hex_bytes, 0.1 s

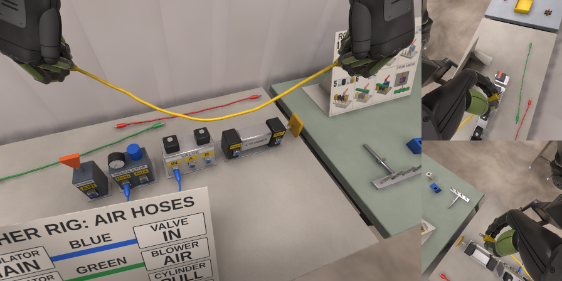R 240 195 330, 6 86 51, 42 44 -79, 10, tips 14 32 125, 23 57 125, 6 58 126, -10 43 55, -22 42 51. L -257 202 324, -8 86 51, 37 -45 81, 10, tips 15 -34 124, 24 -59 125, 5 -59 125, -10 -43 56, -22 -42 51. Base. Camera 600, 0 79 61, 100 0 0

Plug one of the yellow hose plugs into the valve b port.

81180D802800800800FFF8008008008008008008008008008008008008008008007EE8077F8800800800FFF800800800800800800800800800800800800800800800800800800
